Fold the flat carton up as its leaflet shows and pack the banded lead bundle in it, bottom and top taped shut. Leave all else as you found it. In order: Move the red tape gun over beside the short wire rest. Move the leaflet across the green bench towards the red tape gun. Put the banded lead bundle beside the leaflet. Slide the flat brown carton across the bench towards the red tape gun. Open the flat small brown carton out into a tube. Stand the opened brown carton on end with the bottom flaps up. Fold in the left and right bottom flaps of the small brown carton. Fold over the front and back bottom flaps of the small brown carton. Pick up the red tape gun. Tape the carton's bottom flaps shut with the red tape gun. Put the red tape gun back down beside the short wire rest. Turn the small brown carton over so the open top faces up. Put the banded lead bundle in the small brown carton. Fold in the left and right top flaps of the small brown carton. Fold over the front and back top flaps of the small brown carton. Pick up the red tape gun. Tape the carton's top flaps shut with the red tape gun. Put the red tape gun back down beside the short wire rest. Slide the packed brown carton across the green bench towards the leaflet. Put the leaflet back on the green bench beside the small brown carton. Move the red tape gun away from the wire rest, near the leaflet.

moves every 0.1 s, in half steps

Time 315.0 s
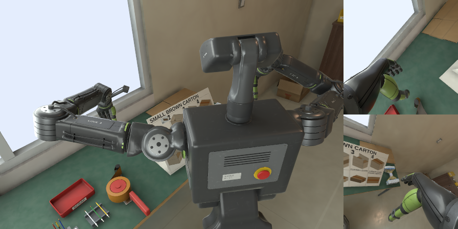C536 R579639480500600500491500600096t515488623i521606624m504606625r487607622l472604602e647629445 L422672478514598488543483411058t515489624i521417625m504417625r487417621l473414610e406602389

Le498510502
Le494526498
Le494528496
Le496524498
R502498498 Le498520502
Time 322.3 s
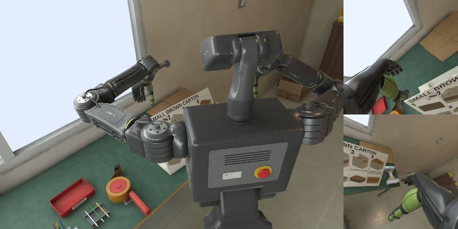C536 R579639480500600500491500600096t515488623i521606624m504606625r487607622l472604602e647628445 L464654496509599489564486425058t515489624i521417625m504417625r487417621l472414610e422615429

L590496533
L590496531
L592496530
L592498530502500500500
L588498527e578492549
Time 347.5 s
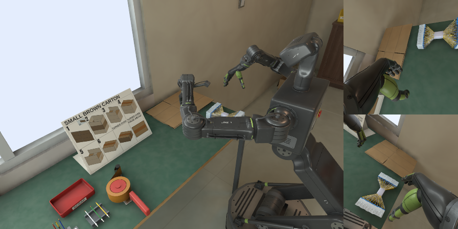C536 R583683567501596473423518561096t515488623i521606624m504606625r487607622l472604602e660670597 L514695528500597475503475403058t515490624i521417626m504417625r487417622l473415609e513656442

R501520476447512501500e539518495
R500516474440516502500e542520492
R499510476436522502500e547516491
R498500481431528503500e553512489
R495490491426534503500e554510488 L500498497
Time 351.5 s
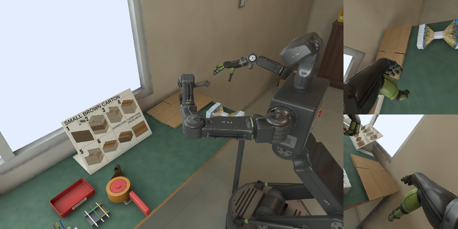C536 R576694622452588504412452507096t515488623i521606624m504606625r487607622l472604602e684685588 L514695528500597474503475403058t515490624i521417626m504417625r487417622l473415609e513655442

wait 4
R501496494
R501494494
hold
hold
hold
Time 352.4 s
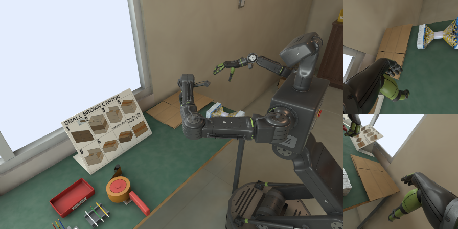C536 R576694621452588504412452507096t515488623i521606624m504606625r487607622l472604602e684685588 L514695528500597474503475403058t515490624i521417626m504417625r487417622l473415609e513655442

L541496519502514499500t500505501i500495500m500495500r500494500l500497501
L583494541504530499500
L601494550504536499500t500504500r500496500
L598496550503536498500m500498500l500498499
L597498548503536498500
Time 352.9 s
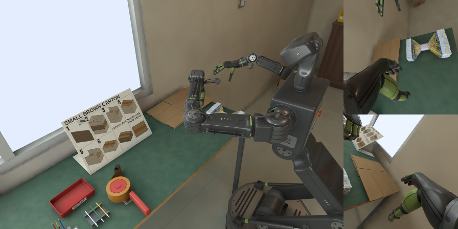C536 R576694621452588504412452507096t515488623i521606624m504606625r487607622l472604602e684685588 L533694538495597477479477405067t515494624i521412626m504412625r487412622l473412609e516656454

L595502542506534498500e520500561
L595510540506534498500l500501501
L595516540504534499500
L598522540503532498500l500501501
L594526535503528498500l500499500
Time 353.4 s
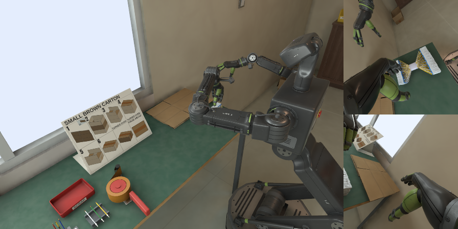C536 R576694621452588504412452507096t515488623i521606624m504606625r487607622l472604602e684686588 L559698551490598483450480416068t515494624i521412626m504412625r487412622l473411609e523659471

R500498497 L581526528503524498500
L561518523504520499500
L533508512
L511502501502504499500
hold
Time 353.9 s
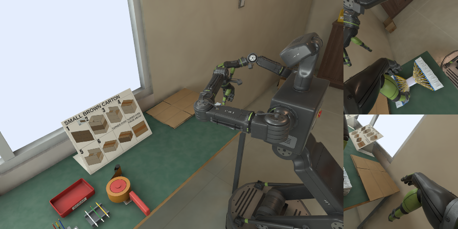C536 R576694621452588504412452507096t515488623i521606624m504606625r487607622l472604602e684686588 L572703557488598486438482424068t515494624i521412626m504412625r487412622l473410609e528662479

hold
hold
hold
L500526497
L498554497
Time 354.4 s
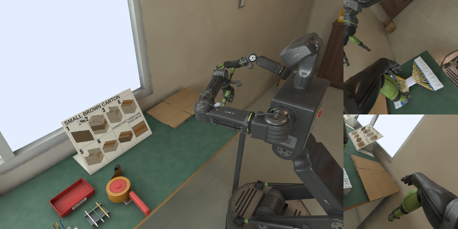C536 R576694621452588504412452507096t515488623i521606624m504606625r487607622l472604602e684686588 L572707556489598487437483424068t515494624i521412626m504412625r487412622l473410609e528664479

L496568495e502530496
L498568497
L500568497500502500500
L500566497
L500552497
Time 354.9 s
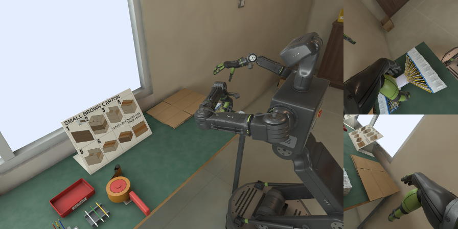C536 R576694621452588504412452507096t515488623i521606624m504606625r487607622l472604602e684685588 L572725556489598486437482425068t515494624i521412626m504412625r487412622l473410609e529673478

L500536497
L499518498
Ll499500500
hold
L500498497
Lt500495500i500503500m500505500r500505500l499505501
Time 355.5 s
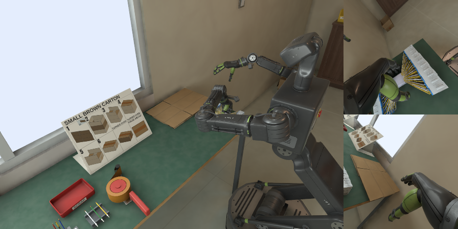C536 R576694621452588504412452507096t515488623i521606624m504606625r487607622l472604602e684685588 L572729556489598486437482425068t515494624i521412626m504412625r487412622l473410609e530676477

Ll500506500
Lt500495500m500505500r500505500
L500498497t500495500i500503500m500505500r500505500l500502500
Lt500496500i500503500m500505500r500505500l499498500
Lt500496500i500503500m500505500r500505500
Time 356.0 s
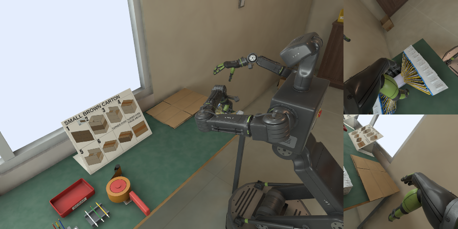C536 R576694621452588504412452507096t515488623i521606624m504606625r487607622l472604602e684685588 L572729556489598486437482425053t515487624i521417626m504420626r487420622l473414609e530676477

Lt500496500i500504500m500505500r500505500
Lt500496500i500504500m500505500r500505500
Lt500496500i500505500m500505500r500505500
Lt500496500i500506500m500505500r500506500
Lt500496500i500506500m500506500r500506500
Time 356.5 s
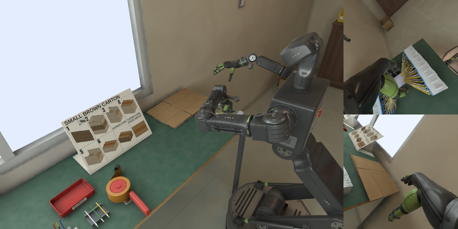C536 R576694621452588504412452507096t515488623i521606624m504606625r487607622l472604602e684685588 L572729556489598486437482424040t515481624i521424626m504428626r487428622l472413609e530676477

Lt500496500i500507500m500506500r500506500
Lt500496500i500507499m500500499r500500499
Lt500496500i500507499
Lt500499500i500506500m500498500
Lt500496499i500502500m500501500r500500501l500501500
Lt501485496i500507498m500505499r500501500l500502500
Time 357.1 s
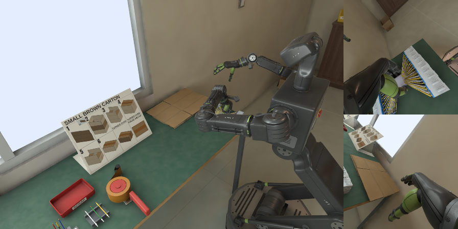C536 R576694621452588504412452507096t515488623i521606624m504606625r487607622l472604602e684685588 L572729556489598486437482424033t515478624i521432626m504429625r487429621l472413609e530676477

Lt502474492i499512496m500508498r500503500
Lt503472491i499515495m500508498r500504499l500502500
Lt503473491i499517495m500508498l500503500
Lt503473491m500509497
Lr500503499l500502500
Ll500503500
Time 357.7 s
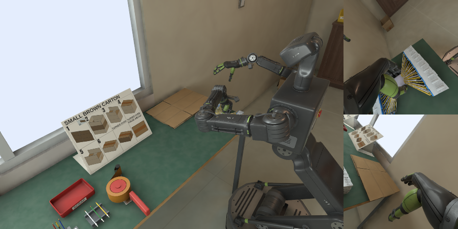C536 R576694621452588504412452507096t515488623i521606624m504606625r487607622l472604602e684685588 L572729556489598486437483425028t515475624i521432625m504432625r487432621l472418609e530676477

hold
hold
hold
L493456491501496502500t502473491l500502500
L479420481501490502500
